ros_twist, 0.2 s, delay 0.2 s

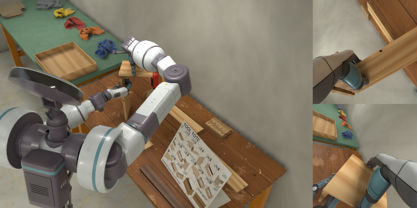R 885 4 391, 2 -10 -99, 98 20 0, 119, tips 22 -26 145, 31 139 148, 6 139 149. L 857 88 275, 98 20 -2, -20 98 -2, 8, tips 21 -44 153, 29 -72 155, 5 -72 153. Base. Camera -617 -596 1500, 72 23 -66, 29 -96 -1

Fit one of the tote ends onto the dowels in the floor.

right_twist: {linear: {x: 0.000, y: -0.001, z: -0.022}, angular: {x: 0.00, y: 0.00, z: 0.00}}
right_gripper: {position: 0.119}
right_thumb: {thumb_x: 0.000, thumb_y: 0.000, thumb_z: 0.000}
right_index: {index_x: 0.000, index_y: 0.000, index_z: 0.000}
right_middle: {middle_x: 0.000, middle_y: 0.000, middle_z: 0.000}
left_twist: {linear: {x: 0.000, y: 0.000, z: 0.000}, angular: {x: 0.00, y: 0.00, z: 0.00}}
left_gripper: {position: 0.000}
left_thumb: {thumb_x: 0.000, thumb_y: 0.000, thumb_z: 0.000}
left_index: {index_x: 0.000, index_y: 0.000, index_z: 0.000}
left_middle: {middle_x: 0.000, middle_y: 0.000, middle_z: 0.000}
cmd_vel: {linear: {x: 0.000, y: 0.000}, angular: {z: 0.00}}
